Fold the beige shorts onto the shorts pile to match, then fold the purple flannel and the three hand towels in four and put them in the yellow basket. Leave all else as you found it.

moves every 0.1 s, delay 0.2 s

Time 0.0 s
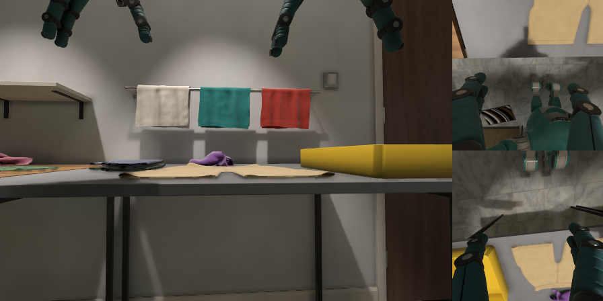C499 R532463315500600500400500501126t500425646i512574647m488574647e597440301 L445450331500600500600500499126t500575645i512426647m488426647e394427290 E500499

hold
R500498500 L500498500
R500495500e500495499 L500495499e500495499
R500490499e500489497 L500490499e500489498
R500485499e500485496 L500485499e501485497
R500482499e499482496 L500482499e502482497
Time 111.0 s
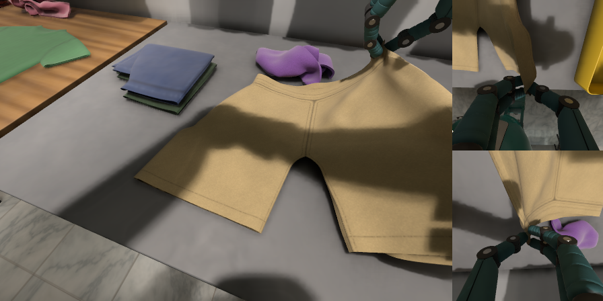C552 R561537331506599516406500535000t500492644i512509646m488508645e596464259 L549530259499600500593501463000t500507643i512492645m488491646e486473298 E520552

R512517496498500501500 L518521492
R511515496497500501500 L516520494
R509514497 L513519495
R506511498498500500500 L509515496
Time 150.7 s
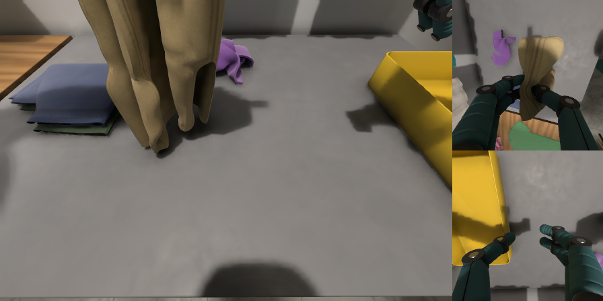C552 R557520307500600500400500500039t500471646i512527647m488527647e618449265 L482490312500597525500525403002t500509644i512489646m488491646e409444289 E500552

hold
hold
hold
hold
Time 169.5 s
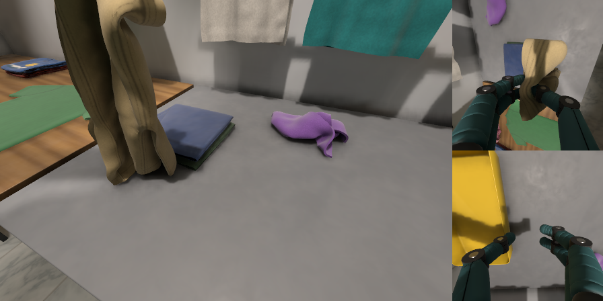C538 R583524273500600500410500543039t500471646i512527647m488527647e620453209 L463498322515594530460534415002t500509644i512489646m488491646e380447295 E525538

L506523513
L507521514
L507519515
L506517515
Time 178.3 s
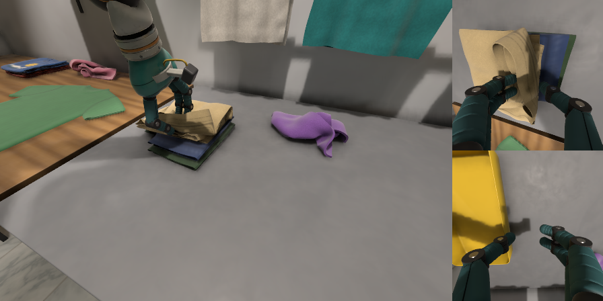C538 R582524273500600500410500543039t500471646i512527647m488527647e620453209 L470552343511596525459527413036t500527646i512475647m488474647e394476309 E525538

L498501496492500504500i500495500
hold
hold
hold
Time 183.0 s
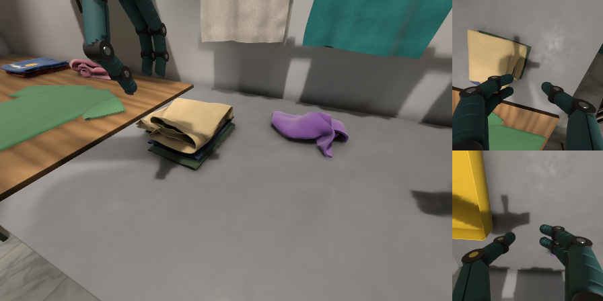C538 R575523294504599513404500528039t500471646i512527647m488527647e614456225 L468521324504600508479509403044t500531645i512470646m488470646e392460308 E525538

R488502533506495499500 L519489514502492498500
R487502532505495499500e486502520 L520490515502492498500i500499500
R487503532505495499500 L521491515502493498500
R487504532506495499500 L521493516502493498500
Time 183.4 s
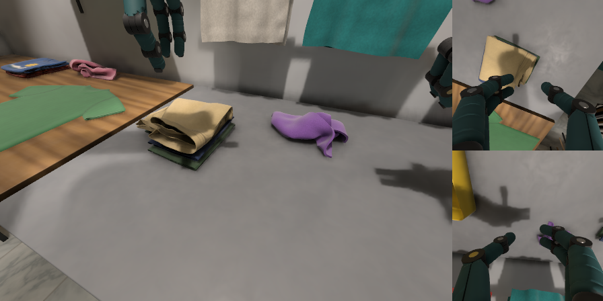C538 R570523309504598521402500520039t500471646i512527647m488527647e609459235 L476516330505599510492510401044t500531645i512470646m488470647e400460312 E525538

R487505531506495499500 L522494517502493498500
R488504527505495500500 L521495516502494498500
R490504524504496500500 L518497514502494498500
R492504518503497499500 L514499511502495499500
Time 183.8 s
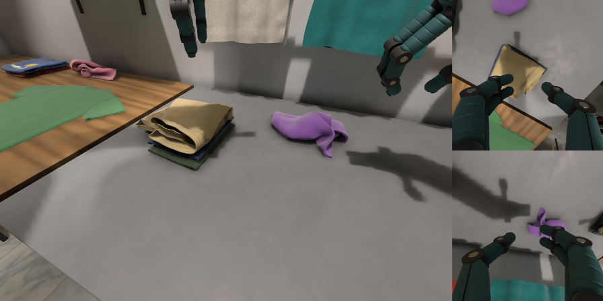C538 R564525324503596529401500512039t500471646i512527647m488527647e602461244 L486513337506599513503513401045t500531645i512469646m488470647e409461316 E525538

R494503512503498499500 L510499508
R497501506 L505499503501499499500
L501500500
L499501500500500500500
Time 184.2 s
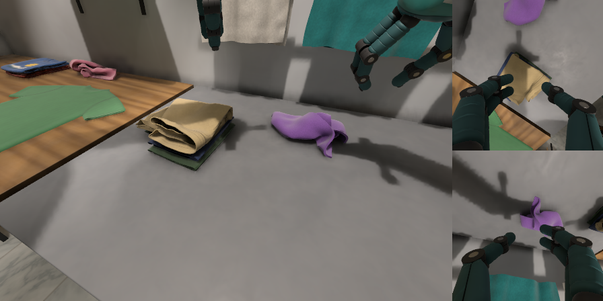C538 R561526332503594533400500507039t500471646i512527647m488527647e597464248 L492512342507599515510515402045t500531645i512469646m488470647e415461318 E525538

hold
E497500
E481500
E455500
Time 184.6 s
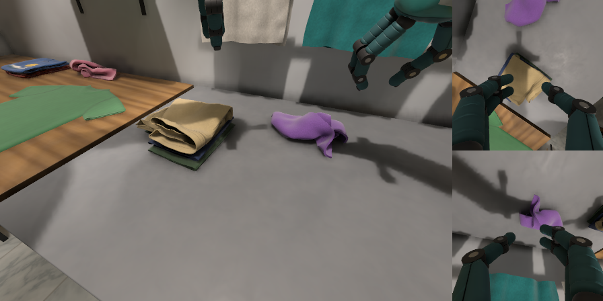C538 R560527333503594534400500507039t500471646i512527647m488527647e597464249 L493512342507598516511515402045t500531645i512469646m488470647e415461318 E525538

E432500
E426500
E444500
hold
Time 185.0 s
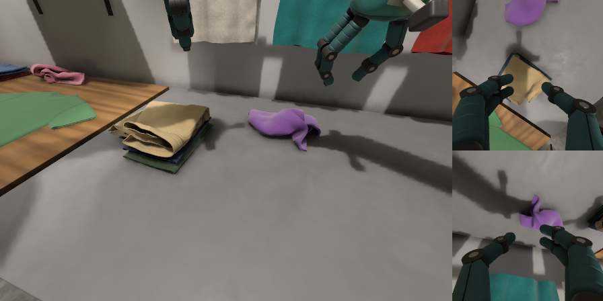C538 R544527341497594534400500492039t500471646i512527647m488527647e593464264 L476512340505598517526515405045t500531645i512469646m488470647e403461304 E516538

hold
hold
hold
hold
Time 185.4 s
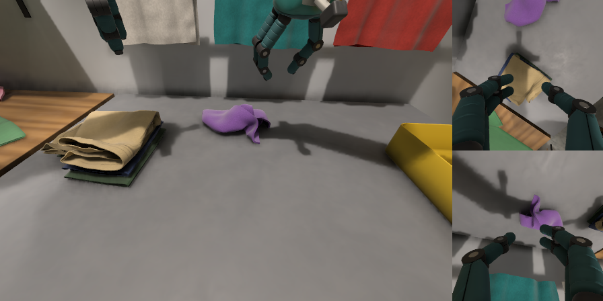C538 R523527348491594533404500473039t500471646i512527647m488527647e585464281 L456512334502598517543515411045t500531645i512469646m488470647e391461286 E505538

hold
R499503500499501500500i500501500m500501500
R497507499498502500500
R494513498497504499500
R493516498496505499500t500499500
R492519498496505499500
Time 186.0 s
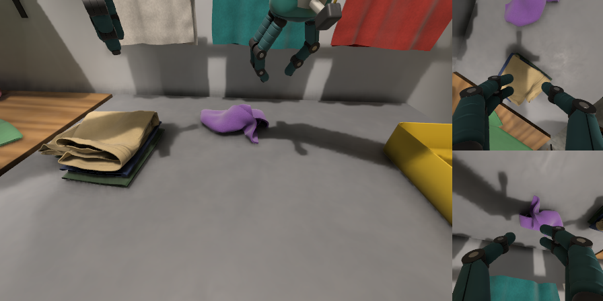C538 R521528348491594532403500474039t500471646i512528647m488528647e584465282 L455512334501598517544515411045t500531645i512469646m488470647e391461285 E505538

R492522498495506499500
R492523499495507499500
R493523500495507499500t500499500i500501500m500501500e483510505
R494523500495507499500e483510504
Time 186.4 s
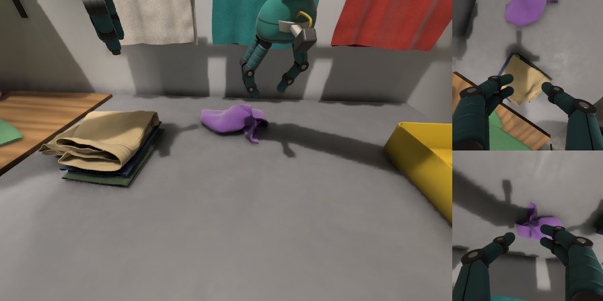C538 R518535347494596527402500481040t500471646i512528647m488528647e578469285 L455512334501598517544515411045t500531645i512469646m488470647e391461285 E505538

R495523500495506499500e483512503
R496523500496505499500
R497524500497505500500
R498524501498504500500
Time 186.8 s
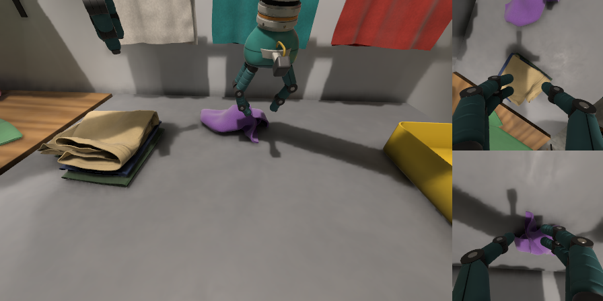C538 R515547347499598519400500492042t500470646i512529647m488529647e570474286 L455512334501598517544515411045t500531645i512469646m488470647e391461285 E505538

R498524502499503500500
R499521503499503500500
R500519503499502500500
R500514502500502500500
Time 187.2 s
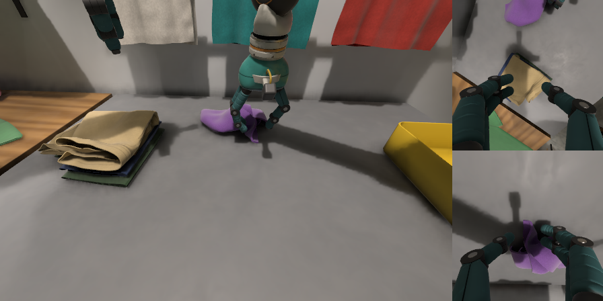C538 R514557347500599515400500499042t500470646i512529647m488529647e564481286 L455512334501598517544515411045t500531645i512469646m488470647e391461285 E505538

R500510501
hold
R500501500500500501500
R500500500
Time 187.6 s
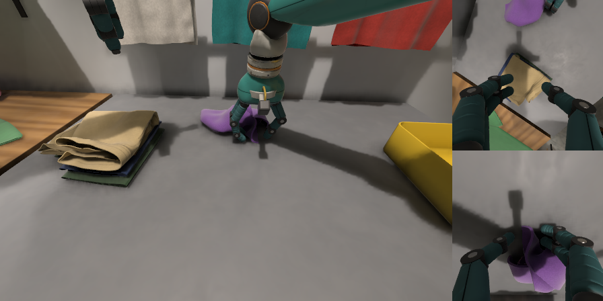C538 R514564348500599514400500502042t500470646i512529647m488529647e561485286 L455512334501598517544515411045t500531645i512469646m488470647e391461285 E505538

hold
Rt500504500i500497500m500497500
Rt500504499i500497499m500497499
Rt500503500i500497500m500497500
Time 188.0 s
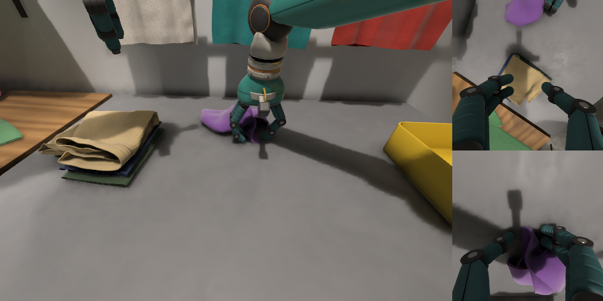C538 R514564348500599514400499502042t500470646i512529647m488529647e561485286 L455512334501598517544515411045t500531645i512469646m488470647e391461285 E505538

Rt500504499i500496499m500497499
Rt500503500i500497500m500497500
Rt500502500i500498500m500498500
Rt500505499i500496499m500496499
Rt500501500i500499500m500499500
Rt500504499i500496499m500497499
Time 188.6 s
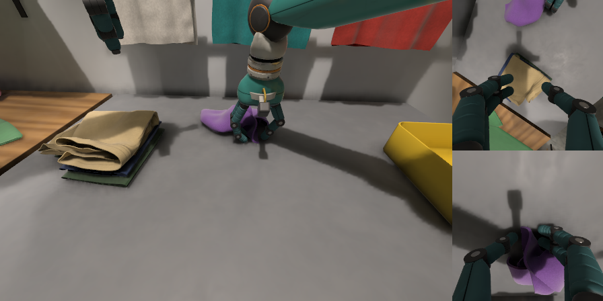C538 R514564348500599514400499502030t500476645i512524646m488524646e561485286 L455512334501598517544515411045t500531645i512469646m488470647e391461285 E505538

Rt500499501i500500501m500499501
Rt500502500i500499500m500499500
Rt500501501i500498501m500499501
Rt500501500i500499500m500499500
Rt500505499i500495499m500496499
Rt500501500i500499500m500499500
Rt500504499i500496499m500497499
Rt500507498i500494499m500494499
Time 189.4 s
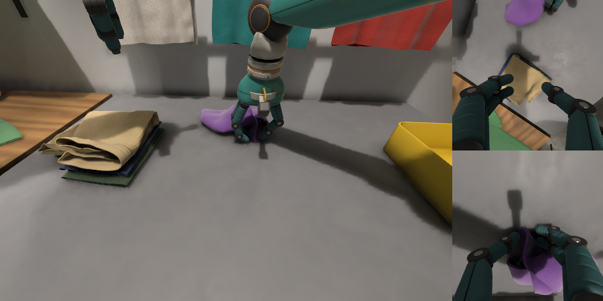C538 R514564348500599514400499502024t500480645i512520646m488521646e561485286 L455512334501598517544515411045t500531645i512469646m488470647e391461285 E505538

Rt500510497i500492498m500492498
hold
Rt500506498i500495498m500494498
Rt500504499i500496499m500496499
